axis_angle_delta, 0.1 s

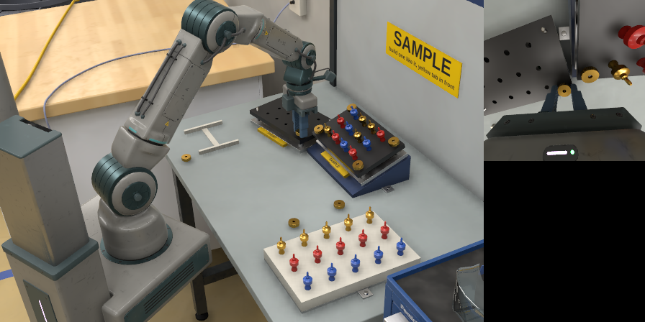R 604 -96 863, 0 0 -100, -49 -87 0, 24. Base. Camera -668 -939 1782, 64 53 -55, 60 -80 -7

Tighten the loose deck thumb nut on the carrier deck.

position: 0.0 0.0 0.0; rotation: 0.00 0.00 -1.00 27.0; gripper: 0.0
base: 0.0 0.0 0.0
